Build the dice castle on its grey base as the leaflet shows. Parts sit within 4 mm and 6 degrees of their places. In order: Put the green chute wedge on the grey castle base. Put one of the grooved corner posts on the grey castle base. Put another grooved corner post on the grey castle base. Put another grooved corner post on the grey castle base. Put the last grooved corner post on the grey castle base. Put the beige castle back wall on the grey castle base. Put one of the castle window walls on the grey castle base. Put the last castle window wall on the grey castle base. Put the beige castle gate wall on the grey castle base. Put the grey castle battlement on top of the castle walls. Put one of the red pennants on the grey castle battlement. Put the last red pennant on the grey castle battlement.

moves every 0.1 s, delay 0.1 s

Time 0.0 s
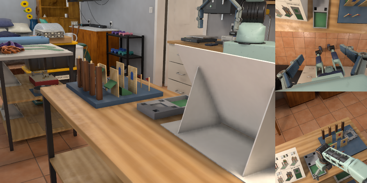C516 R578517528499600501423499564138e632408589

hold
B501498500
B504494500
B508488500
B512481500
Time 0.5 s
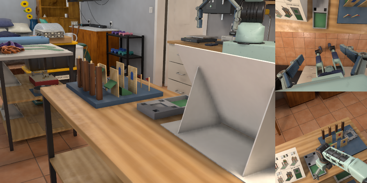C516 R577516528499600501423499564138e631408589

B515475500
B517471500
B519468500
B521466500
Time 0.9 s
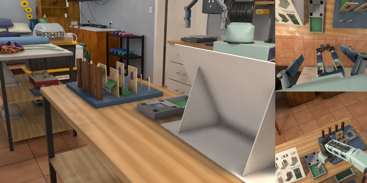C516 R564517530499600501423499564138e619408591

B522465500
B522465500
B521467500
B519470500
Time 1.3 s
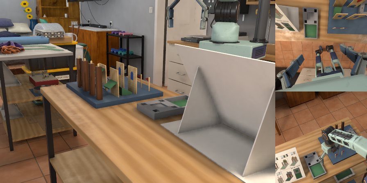C516 R548517533499600501423499564138e602408593

B516473501
B514477501
B511482500
B507488499
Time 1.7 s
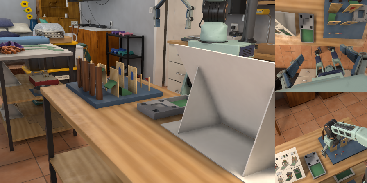C516 R534517535499600501423499564138e588408596

hold
hold
hold
hold
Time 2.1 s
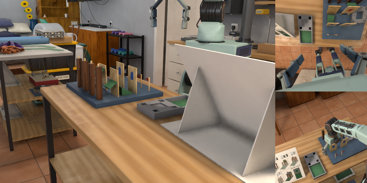C516 R531517535499600501423499564138e584408596

hold
R492506499500501500460
R482513497500502500460
R470520495500504500460
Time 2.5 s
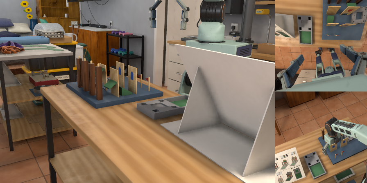C516 R529518535499600501424499565134e584409595

R463525494500506500460
R458528494500508500460
R456528493500509500465
R455529493499510501500
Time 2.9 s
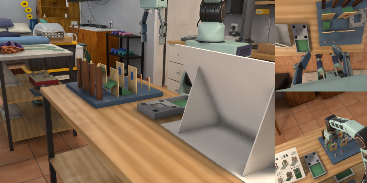C516 R515528533500600502429499571089e574413581

R455531493499510501500
R460534494499509501500
R465539495500507501500
R473543496500506501500
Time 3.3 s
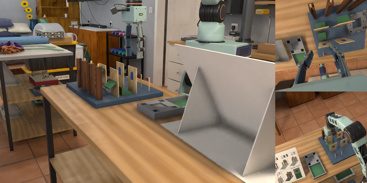C516 R494544529501600501441499581068e559422568

R481544497499504502500
R490540498499503502500
R495533499
R498526499
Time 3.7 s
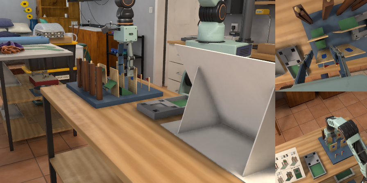C516 R487562528500600501446499584068e549433560

R500519498
R501510499
hold
hold
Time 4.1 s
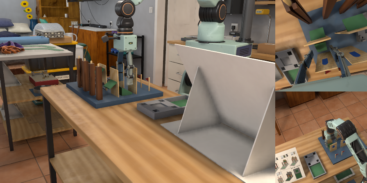C516 R486568528499600501446499584068e545437557

hold
hold
R499505500
R499511500500501499500
R499516500
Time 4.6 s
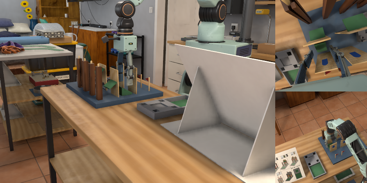C516 R486570528499600501446499584068e545438557

R499517500
R500515500
R501512500
R500507500
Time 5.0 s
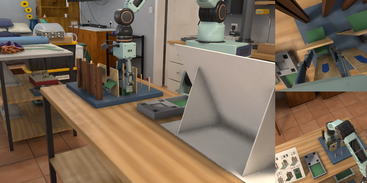C516 R486577528500600501447499585068e542442555

R500502500
hold
R500500500500500501460
R500500500500500500460
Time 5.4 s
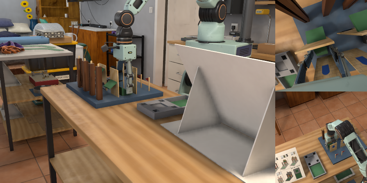C516 R486578528500600501447499585068e541442555

R500500500500500500460
R500500500500500500460
R500500500500500500460
R500500500500500500490
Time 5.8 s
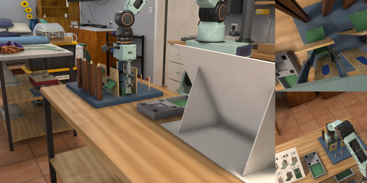C516 R486578528500600501447499585049e542442555

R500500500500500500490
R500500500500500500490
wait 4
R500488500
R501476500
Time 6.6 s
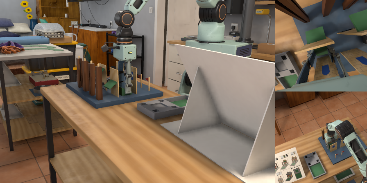C516 R486578528500600501447499585048e541442555

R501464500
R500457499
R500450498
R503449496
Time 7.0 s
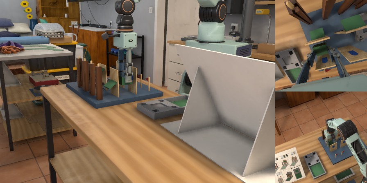C516 R486563528499600501447499585050e547435559

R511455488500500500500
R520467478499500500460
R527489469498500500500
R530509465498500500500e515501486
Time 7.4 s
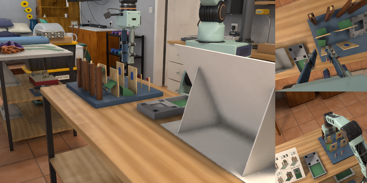C516 R489546524499600500447499585039e556427563

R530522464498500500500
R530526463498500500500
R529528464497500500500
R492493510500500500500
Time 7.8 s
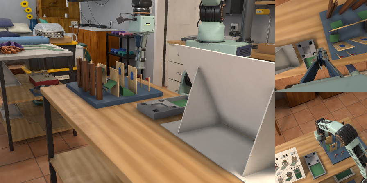C516 R504551507499600497447502585000e561429556

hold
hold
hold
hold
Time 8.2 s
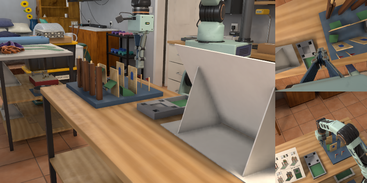C516 R502549510499600496447503585000e560428558

R493501508501501500540
R486504514501502500540
R479508520501506499540
R476512525502510499540
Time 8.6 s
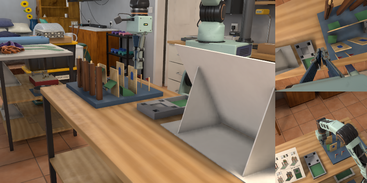C516 R499551512499600498448501586008e559428558

R478519525503512499540
R483525520502511500533
R489528512502508500500
R495527507501504500500
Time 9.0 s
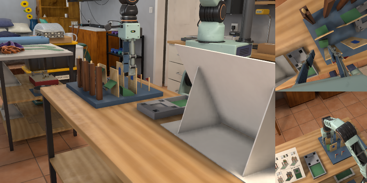C516 R490558522500600501462499593063e552433557

R498522502
R500515500
R500508499
hold
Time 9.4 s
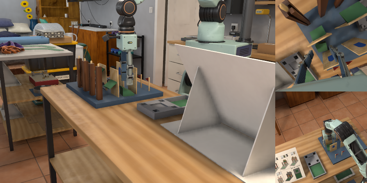C516 R488567524500600502466498594067e548438554

R500500500
hold
hold
R499505502500501500500
R498510503
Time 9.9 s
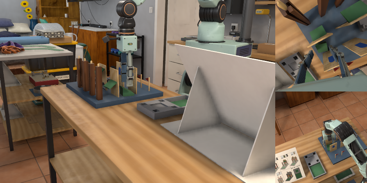C516 R488569524500600502466498594067e548438554

R498515502
R499517500
R500515500
R500511500
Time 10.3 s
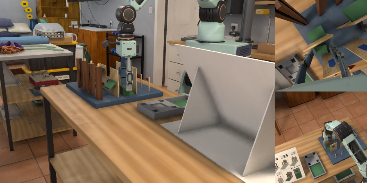C516 R488574525500600502467498594067e545442553

R500506500
hold
hold
R500500500500500501460
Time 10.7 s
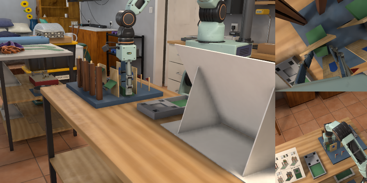C516 R488578525500600502467498594068e544443552

R500500500500500501460
R501500500500500500460
R500499500500500500460
R500500500500500500460
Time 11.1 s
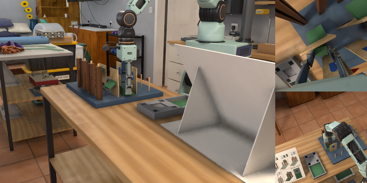C516 R488578525500600502467498594049e544443552

R500500500500500500490
R500500500500500500490
R500500500500500500490
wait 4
R500489500
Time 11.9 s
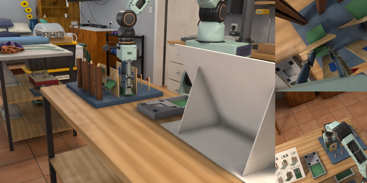C516 R488578525500600502467498594048e544443552

R500478500
R500465500
R500458500
R500451500
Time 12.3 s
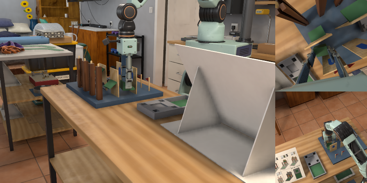C516 R488569525499600501467498594048e548438554

R502451498
R508454490500498500500
R516464481499497500500
R524485471498495500500e518494496
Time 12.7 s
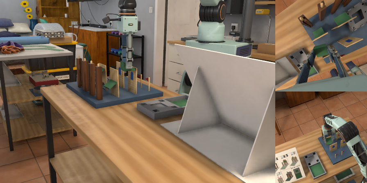C516 R489548523499600501466499594048e555429560

R528507464498494500500
R529522462498494501500
R528526463497495501500
R528528466496495501500
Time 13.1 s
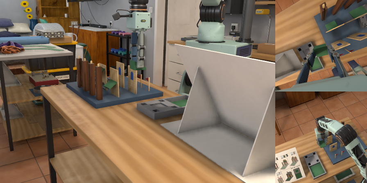C516 R501548509498600499458501591048e561429556

R527528467497494501500
R526528469497494501500
R523527473497496501500
R518526479498497500500
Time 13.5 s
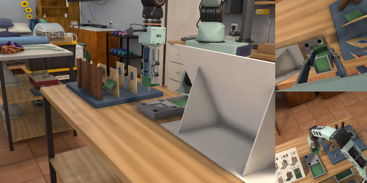C516 R513560494497600494451504587048e564434549

R513524484499497500500
R507520490
R504516496
R501509499499500500500
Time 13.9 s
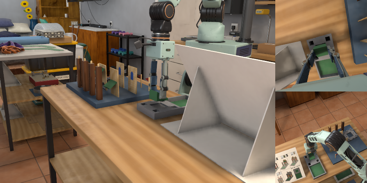C516 R519571487497600493448505585048e564439543

hold
hold
hold
hold
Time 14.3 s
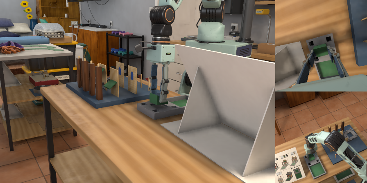C516 R519573487497600492448505585048e563440542

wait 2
R500501500
R501504500
R501505500501499501500
R501506501
R501505501500500500500
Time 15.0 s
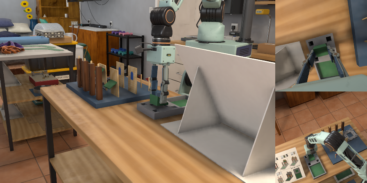C516 R519575487497600492447505585048e563441542

R501503504
R501501504
R500501502502500499500
R500503500506500498500
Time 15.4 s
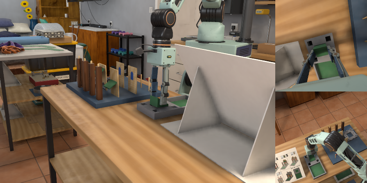C516 R520576488496600492447505585048e563441542

R500504499507500498500
R500504498506500499500
R500504498504500499500
R500503498
